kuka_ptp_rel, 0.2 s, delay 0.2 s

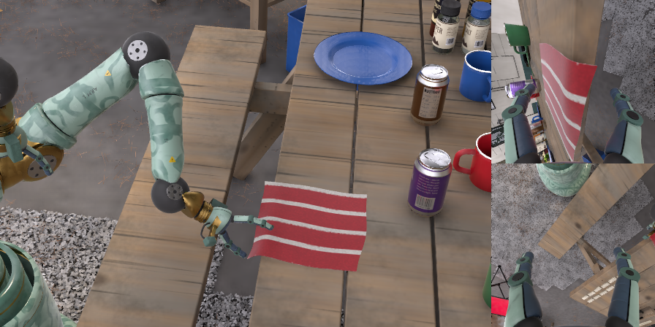R joints 164 -1 -100 59 146 -110 -25, 353 62 564, 0 0 -100, 0 100 0, 83, tips 0 -50 96, 0 49 97. L joints 4 127 -13 127 32 -58 123, 443 420 305, 63 59 -50, -37 -34 -86, 82, tips 0 47 96, 0 -46 96. Torso joints 94. Camera 1178 -152 1279, -61 46 -65, 59 80 1

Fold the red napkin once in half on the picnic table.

L: GRIP(78.2)
L: SET_thumb({thumb_x 0.0, thumb_y -4.7, thumb_z 0.0})
L: SET_index({index_x 0.0, index_y 5.7, index_z -0.8})
